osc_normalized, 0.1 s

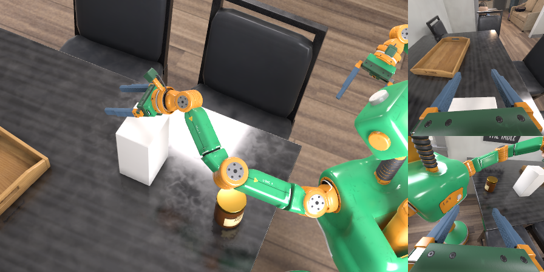R 279 -49 243, -43 73 -53, 85 52 4, 80. L 497 555 232, 62 64 -46, 72 -69 1, 73. Camera -397 743 1349, 52 -27 -81, -36 -93 7

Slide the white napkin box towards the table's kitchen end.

[0.000, 0.000, 0.000, 0.000, 0.000, 0.000, -1.00, -0.017, 0.015, -0.008, -0.003, 0.020, -0.003, -0.83]
